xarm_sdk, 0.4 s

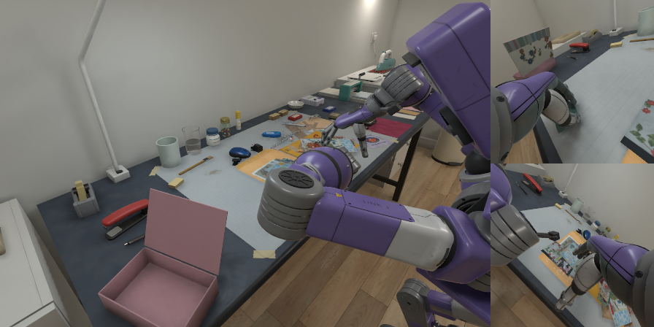R 459 -30 162, -1 0 -100, 97 26 -1, 96, tips 15 -12 123, 21 106 124, 4 106 125, -13 107 122. L 523 182 20, 30 3 -95, -41 -90 -16, 21, tips 16 -30 125, 21 -65 125, 4 -66 125, -12 -66 122. Camera 176 649 526, 62 -60 -51, -71 -71 -4
right.set_servo_cartesian([459.5, -30.3, 161.9, -179.5, 0.0, 105.0])
right.set_gripper_position(850)
right.move_thumb(15.0, -12.1, 123.0)
right.move_index(21.1, 105.7, 124.2)
right.move_middle(4.0, 106.0, 125.2)
right.move_ring(-12.5, 106.7, 121.6)
left.set_servo_cartesian([523.4, 181.7, 19.7, -170.5, -15.1, -26.8])
left.set_gripper_position(183)
left.move_thumb(15.6, -29.9, 124.7)
left.move_index(20.8, -65.5, 125.1)
left.move_middle(4.1, -65.6, 125.4)
left.move_ring(-12.4, -66.3, 121.6)

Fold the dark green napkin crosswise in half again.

right.set_servo_cartesian([460.0, -30.1, 161.7, -179.5, 0.0, 105.0])
right.move_thumb(14.9, -12.0, 123.1)
right.move_index(21.1, 105.6, 124.3)
right.move_middle(4.0, 106.2, 125.1)
right.move_ring(-12.6, 106.7, 121.6)
left.set_servo_cartesian([523.5, 189.7, 17.7, -171.5, -14.6, -19.7])
left.set_gripper_position(383)
left.move_thumb(13.7, -14.2, 124.6)
left.move_index(20.8, -72.2, 125.1)
left.move_middle(4.1, -72.3, 125.3)
left.move_ring(-12.4, -73.3, 121.6)
